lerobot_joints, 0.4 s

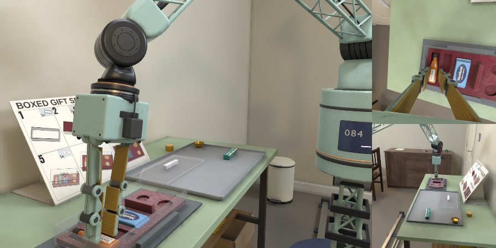R joints 26 66 67 9 36 56, 985 -432 53, 21 0 -98, -98 -2 -21, 32. Torso joints 221. Base. Camera 1323 -53 328, -85 -49 -17, -50 87 -1
{"j1.pos": 26.1, "j2.pos": 65.9, "j3.pos": 67.5, "j4.pos": 9.2, "j5.pos": 36.1, "j6.pos": 55.8, "grip.pos": 18, "t1.pos": 220.9, "forward.pos": 0.0, "left.pos": 0.0, "turn_left.pos": 0.0}

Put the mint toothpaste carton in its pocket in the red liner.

{"j1.pos": 26.2, "j2.pos": 63.9, "j3.pos": 69.3, "j4.pos": 8.9, "j5.pos": 36.2, "j6.pos": 56.9, "grip.pos": 18, "t1.pos": 220.9, "forward.pos": 0.1, "left.pos": 0.0, "turn_left.pos": 0.0}
